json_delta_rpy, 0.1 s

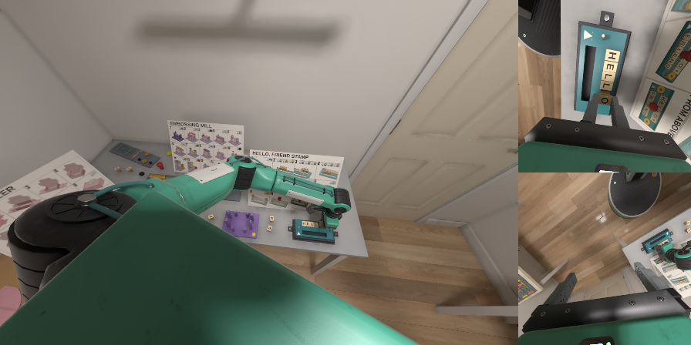R 406 -412 494, 0 0 -100, 0 100 0, 110. L 527 -72 61, -1 0 -100, 93 37 -1, 23. Base. Head 29 52. Camera 122 33 821, 54 30 -78, 48 -88 0

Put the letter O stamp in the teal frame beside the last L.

{"left": {"position": {"x": -0.5, "y": 0.1, "z": -1.0}, "rotation": {"roll": 0.1, "pitch": -0.2, "yaw": 0.0}, "grip": 0.00}}
